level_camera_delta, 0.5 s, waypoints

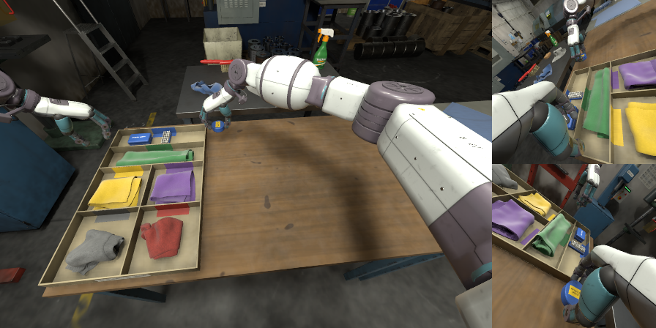R -122 515 647, 0 100 8, -100 0 2, 51, tips 21 23 153, 30 93 154, 5 94 154. L -544 454 499, 0 100 0, -76 0 -65, 45, tips 21 -26 154, 30 -90 155, 6 -91 155. Base. Head -6 50. Camera 1408, 0 77 64, 100 0 0

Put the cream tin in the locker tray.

R370503500501492500485t499510499i501494500m500497499 L500500500500500500501t500500500i500500500m500501500
